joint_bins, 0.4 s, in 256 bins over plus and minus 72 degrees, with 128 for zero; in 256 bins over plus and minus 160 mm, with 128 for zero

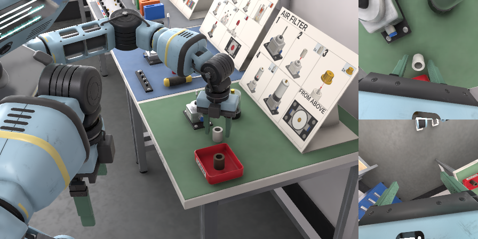R joints 152 51 -86 124 -60 101 -104, 380 -207 263, 0 0 -100, 0 100 0, 110. L joints 126 38 -103 76 -85 79 110, 621 275 29, 1 1 -100, 95 -30 0, 51. Torso joints 311. Base. Camera 558 -724 774, -4 82 -57, 100 1 -5

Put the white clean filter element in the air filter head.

128 128 128 128 128 128 128 255 127 128 128 128 128 128 130 54 128 128 128 128
